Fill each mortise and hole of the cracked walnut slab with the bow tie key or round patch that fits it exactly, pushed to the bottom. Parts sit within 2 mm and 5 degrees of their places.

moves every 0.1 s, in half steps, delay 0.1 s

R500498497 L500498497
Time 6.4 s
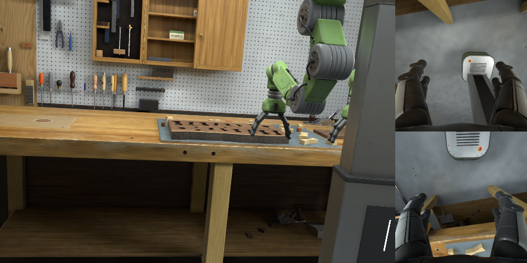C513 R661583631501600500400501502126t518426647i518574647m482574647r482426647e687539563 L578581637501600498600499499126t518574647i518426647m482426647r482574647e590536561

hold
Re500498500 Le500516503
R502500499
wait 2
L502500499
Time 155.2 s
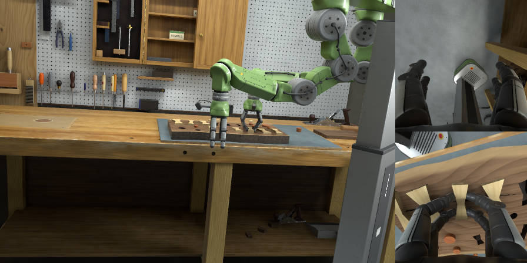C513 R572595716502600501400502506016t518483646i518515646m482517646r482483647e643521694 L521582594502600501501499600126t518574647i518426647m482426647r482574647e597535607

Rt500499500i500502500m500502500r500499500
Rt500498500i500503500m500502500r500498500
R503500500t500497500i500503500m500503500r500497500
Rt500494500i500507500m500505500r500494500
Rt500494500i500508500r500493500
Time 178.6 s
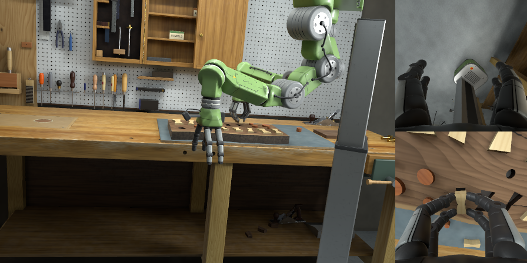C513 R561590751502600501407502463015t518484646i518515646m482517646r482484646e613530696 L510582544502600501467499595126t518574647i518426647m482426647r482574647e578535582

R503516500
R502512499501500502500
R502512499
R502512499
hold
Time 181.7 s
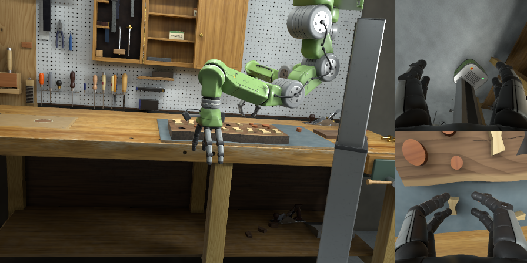C513 R578588781501600500400501498040t518472647i518528647m482528647r482472647e612526712 L510582544502600501467499595126t518574647i518426647m482426647r482574647e578535582

R529514549503516500500
R516514528503510500500
R508508512503506500500
R504502502
hold
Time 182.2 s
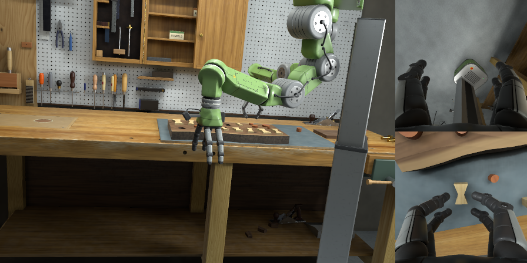C513 R583592791502600500401502510040t518472647i518528647m482528647r482472647e612525721 L511582545502600501467499595126t518574647i518426647m482426647r482574647e578535582

hold
hold
hold
R499518498
R500536497
R502542496
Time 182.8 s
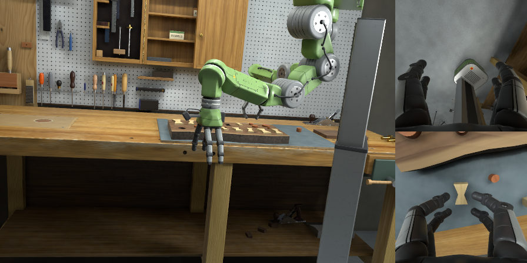C513 R583595790502600501401502510040t518472647i518528647m482528647r482472647e612527721 L511582544502600501467499595126t518574647i518426647m482426647r482574647e578535582

R502536499t500503500i500498500m500498500r500503500
R502526499i500495499m500496499r500505499
R502516499t500506499i500490498m500490498r500510498
R502510499t500504500i500496500m500496500r500504500
R502504499t500504500i500497501m500497501r500503501
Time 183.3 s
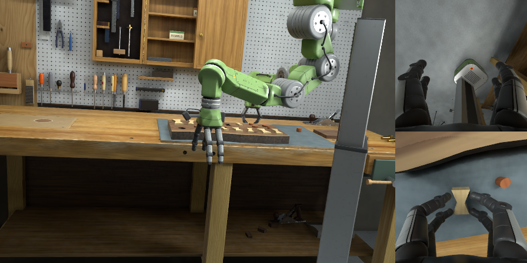C513 R583602790502600500401502510032t518475646i518523646m482523646r482477646e611529721 L510582545502600501467499595126t518574647i518426647m482426647r482574647e578535582

R502502499t500504501i500497501m500503501r500498501
Rt500504500i500496500
Rt500501499i500497499m500497499r500503499
R502498499t500504498i500493497m500491498r500509497
R502494499t500508497i500488496m500486496r500514496
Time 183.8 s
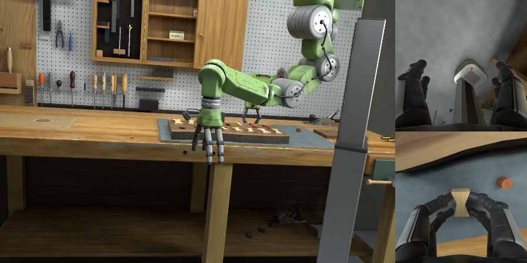C513 R583603790502600501401502510025t518479646i518520647m482522646r482479646e611529721 L510582544502600501467499595126t518574647i518426647m482426647r482574647e578535582

R502486499t500506498i500491497m500491497r500510497
R502470499i500492498m500492498r500509498
R502452499
R502442499
R502444499t501506498i500491497m500490497r500510497
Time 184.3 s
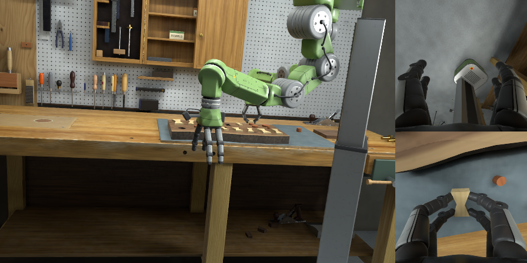C513 R583597790501600501401501510023t518480646i518519646m482521646r482480646e612527721 L510582545502600501467499595126t518574647i518426647m482426647r482574647e578535582

R502466499t501507497i500489496m500489496r500511496
Rt500508498i500488496m500487496r500512496
Rt500506498i500490497m500490497r500510497
R502498499t500505499i500492498m500492498r500508498
hold
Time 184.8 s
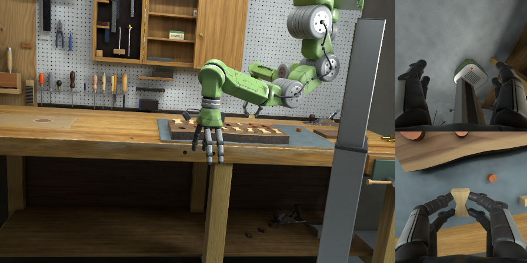C513 R583590790502600501401502510023t518480646i518519646m482521646r482480646e612524721 L510582544502600501467499595126t518574647i518426647m482426647r482574647e578535582

R499496496i500492497
R489492483500496500500
R476486465500494500500
R458486444500492500500
R442490429500488500500t500506498r500509497
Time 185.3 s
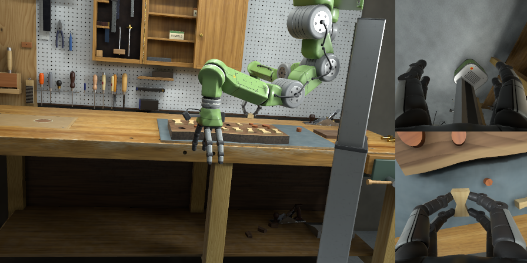C513 R579588785502600501400502507023t518480646i518519646m482521646r482480647e611524716 L511582545502600501467499595126t518574647i518426647m482426647r482574647e578535582

R431496417500486500500t500507497i500490497m500490497r500511496
R424498407500484500500t500508497i500489496m500488496r500512495
R424500405497484500500i500488496r500513496
R425502406497484500500r500512496
R434506417498486501500
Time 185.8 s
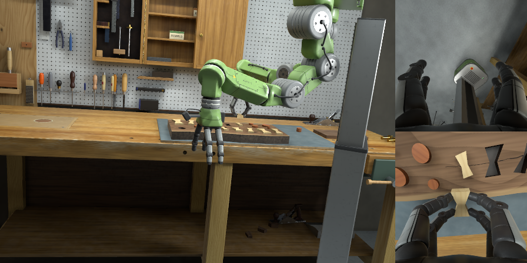C513 R559587762502600502400502493022t518480646i518519646m482521646r482481646e607525704 L510582544502600501467499595126t518574647i518426647m482426647r482574647e578535582

R444508432498488501500
R461510452498492501500
R477510470498496501500t500506498i500490497m500490497r500510497
R490506488498498501500t500505498i500492497m500491497r500509497
R497500497i500492498r500508498
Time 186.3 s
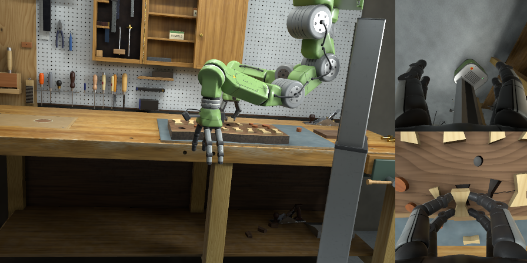C513 R547590749502600502401502485022t518480646i518519646m482521646r482481646e605525700 L510582544502600501467499595126t518574647i518426647m482426647r482574647e578535582

hold
Rm500492498
R503500500
R503508500
R503514503
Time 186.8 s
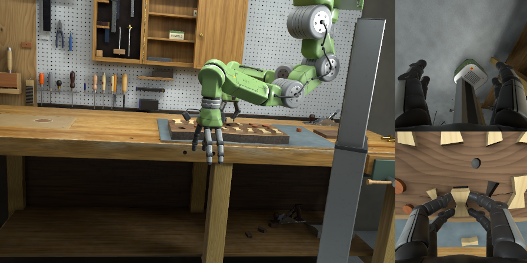C513 R547590748502600501401502485023t518480646i518519646m482521646r482480646e605525700 L510582544502600501467499595126t518574647i518426647m482426647r482574647e578535582

R503516503
R501514502
R502512499
R503512497
R503508500
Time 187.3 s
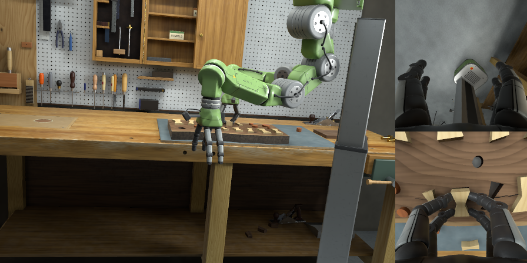C513 R547595748502600501401502485023t518480646i518519646m482521646r482480646e605527701 L510582544502600501467499595126t518574647i518426647m482426647r482574647e578535582

hold
hold
R503500500t500504499i500494498m500493498r500506498
R503502500t500501499i500498499m500498499r500502499
Rt500499500i500501500m500501500r500499500
Rt500499500i500501500m500501500r500499500
